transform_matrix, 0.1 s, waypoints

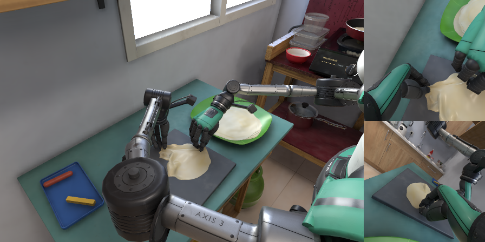R 472 -45 30, 0 37 -93, 0 93 37, 0, tips 15 40 124, 21 53 126, 4 52 125, -13 47 121, -28 49 109. L 575 36 32, -27 16 -95, -82 48 31, 0, tips 16 -39 126, 21 -52 126, 4 -48 126, -12 -47 122, -27 -49 110. Base. Camera 150 411 611, 51 -57 -65, -74 -67 0
right matrix: -1.000 0.004 -0.002 0.472 0.003 0.929 0.370 -0.045 0.003 0.370 -0.929 0.030; gripper: 0.000; thumb: 0.015 0.040 0.124; index: 0.021 0.053 0.126; middle: 0.004 0.052 0.125; ring: -0.013 0.047 0.121; little: -0.028 0.049 0.109
left matrix: -0.502 -0.823 -0.266 0.575 -0.865 0.478 0.155 0.036 -0.001 0.308 -0.951 0.032; gripper: 0.000; thumb: 0.016 -0.039 0.126; index: 0.021 -0.052 0.126; middle: 0.004 -0.048 0.126; ring: -0.012 -0.047 0.122; little: -0.027 -0.049 0.110
base: 0.000 0.000 0.000

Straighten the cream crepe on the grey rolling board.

right matrix: -1.000 -0.009 -0.006 0.472 -0.010 0.929 0.370 -0.045 0.002 0.370 -0.929 0.029; thumb: 0.016 0.048 0.122; index: 0.021 0.047 0.124; middle: 0.004 0.051 0.125; ring: -0.012 0.047 0.121
left matrix: -0.510 -0.821 -0.255 0.575 -0.860 0.487 0.153 0.037 -0.001 0.297 -0.955 0.032; thumb: 0.016 -0.049 0.122; index: 0.021 -0.046 0.124; middle: 0.004 -0.046 0.125; ring: -0.013 -0.049 0.122; little: -0.028 -0.050 0.110
base: 0.001 0.000 0.000
